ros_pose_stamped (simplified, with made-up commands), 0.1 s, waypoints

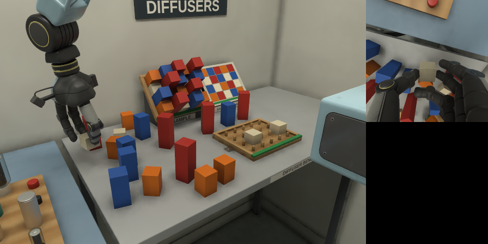R 727 365 965, 3 -13 -99, 98 20 0, 35, tips 0 -28 176, 30 37 178, 0 29 179, -30 -17 149. Base. Camera 22 512 1286, 77 -50 -40, -55 -83 -2
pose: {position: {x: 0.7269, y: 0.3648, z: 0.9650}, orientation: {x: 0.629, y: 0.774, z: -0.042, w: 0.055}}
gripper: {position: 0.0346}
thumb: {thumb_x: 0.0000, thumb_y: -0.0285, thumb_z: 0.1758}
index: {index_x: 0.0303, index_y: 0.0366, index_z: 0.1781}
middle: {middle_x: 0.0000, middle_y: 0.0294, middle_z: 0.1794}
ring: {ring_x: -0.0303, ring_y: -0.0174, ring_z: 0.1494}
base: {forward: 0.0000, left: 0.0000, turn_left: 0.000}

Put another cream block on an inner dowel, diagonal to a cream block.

pose: {position: {x: 0.7153, y: 0.3167, z: 1.0195}, orientation: {x: 0.629, y: 0.774, z: -0.043, w: 0.055}}
gripper: {position: 0.0199}
thumb: {thumb_x: 0.0000, thumb_y: -0.0192, thumb_z: 0.1734}
index: {index_x: 0.0303, index_y: 0.0361, index_z: 0.1776}
middle: {middle_x: 0.0000, middle_y: 0.0154, middle_z: 0.1755}
ring: {ring_x: -0.0303, ring_y: -0.0176, ring_z: 0.1488}
base: {forward: -0.0002, left: 0.0000, turn_left: 0.001}
